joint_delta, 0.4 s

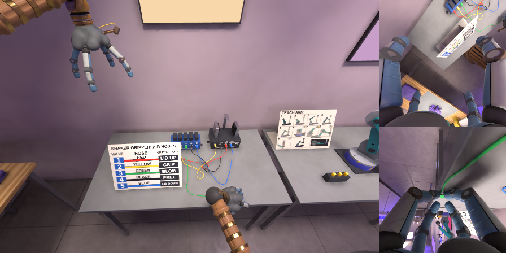R joints -20 -13 1 104 -42 -94 48, 469 -309 26, 17 -65 -74, 81 -34 48, 24, tips 0 -22 178, 19 -1 177, 0 22 179, -22 0 178. L joints 46 107 -78 76 -76 105 -57, 764 336 676, 0 0 -100, 0 -100 0, 195, tips 0 110 179, 110 0 179, 0 -110 179, -110 0 179. Torso joints 533. Base. Camera 119 -1 982, 72 -3 -69, -4 -100 0

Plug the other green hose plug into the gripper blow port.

R502501493492485496545503t500498499i502499499m500500499r500500499 B500500500
